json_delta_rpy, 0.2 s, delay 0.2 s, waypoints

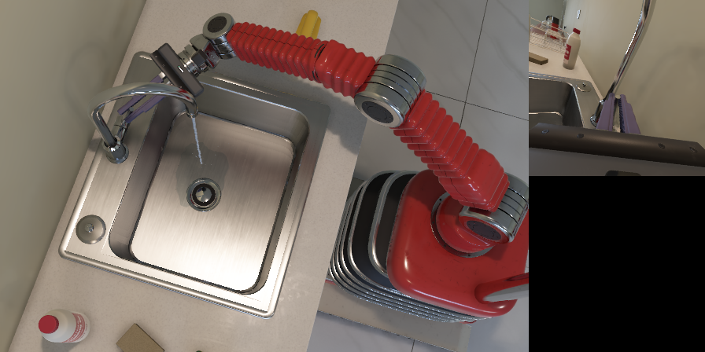R 852 42 1044, 56 81 -16, 82 -51 27, 11. Camera 488 439 2299, 3 -27 -96, -96 -28 5

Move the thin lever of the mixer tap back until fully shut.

{"arm": {"position": {"x": 5.3, "y": -0.6, "z": 1.1}, "rotation": {"roll": -0.4, "pitch": 3.3, "yaw": 0.0}, "grip": 0.01}}
